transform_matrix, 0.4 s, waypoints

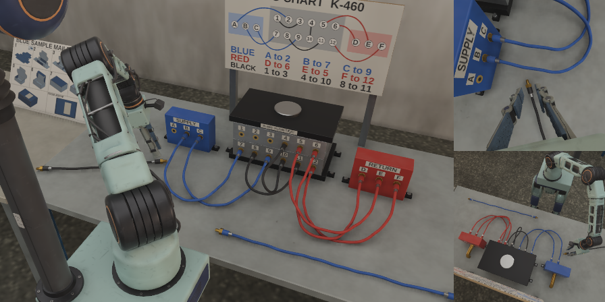R 553 293 918, 12 -24 -96, -89 -46 1, 31. Base. Camera -427 -351 1782, 74 29 -61, 37 -93 0
matrix: 0.442 -0.889 0.116 0.553 -0.857 -0.457 -0.239 0.293 0.265 0.006 -0.964 0.918; gripper: 0.031
base: 0.000 0.000 0.000

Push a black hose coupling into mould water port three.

matrix: 0.462 -0.877 0.131 0.549 -0.845 -0.480 -0.237 0.302 0.270 -0.001 -0.963 0.874
